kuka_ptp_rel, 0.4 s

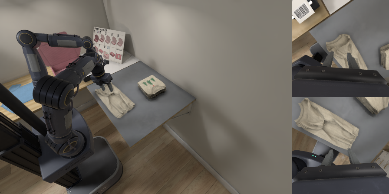R joints -14 20 27 100 -28 74 15, 391 -52 999, 9 0 -100, 57 -82 5, 47. L joints 12 18 25 95 -23 73 -106, 443 207 970, 0 -9 -100, 82 -57 5, 44. Torso joints 429. Base. Camera 225 -729 1582, 38 57 -73, 79 -61 -7

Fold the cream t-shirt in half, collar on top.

R: PTP_REL {A1 -0.12, A2 0.26, A3 -0.03, A4 -0.29, A5 0.04, A6 0.27, A7 0.14}
R: GRIP(43.8)
